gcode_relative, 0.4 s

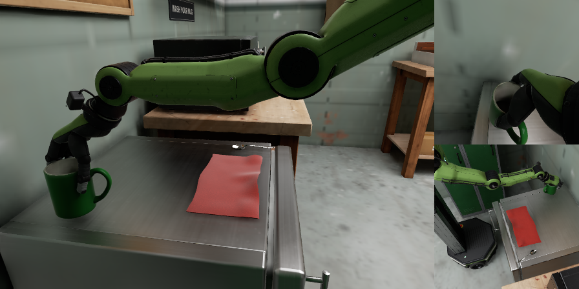R 763 -143 88, 11 27 -96, 93 -36 0, 71, tips 16 5 124, 21 90 125, 4 91 125, -13 86 122. Camera 389 282 354, 18 -91 -37, -98 -19 -2

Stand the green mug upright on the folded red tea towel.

G91 G1 X-0.7 Y-0.2 Z2.1 A0.0 B0.0 C0.0 S55.7
